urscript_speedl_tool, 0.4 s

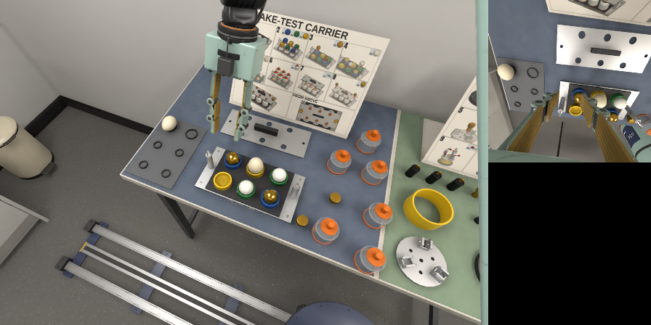R -49 568 456, -14 94 -32, 92 1 -39, 58. Base. Camera 680, 0 86 52, 100 0 0

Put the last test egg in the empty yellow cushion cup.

speedl(in_tool([-0.002, -0.120, 0.013, -0.01, 0.63, 0.00]), a=5)
rq_move(170)
set_base([0.000, 0.000, 0.000])
